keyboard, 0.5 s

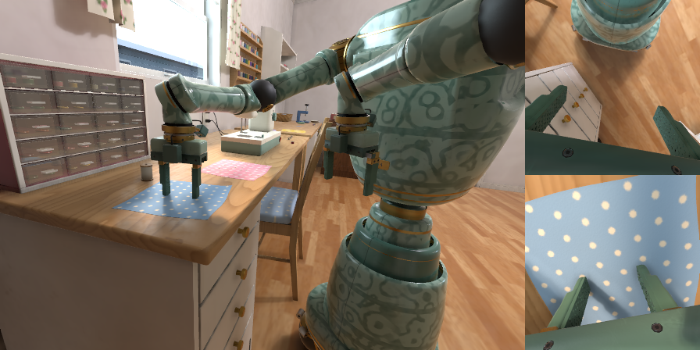R -176 210 535, 0 100 -1, 99 0 -13, 60. L 208 166 548, 10 99 6, 48 0 -88, 110. Camera 983, 2 28 96, 100 -6 0

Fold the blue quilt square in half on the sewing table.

R> a2 f1 x21
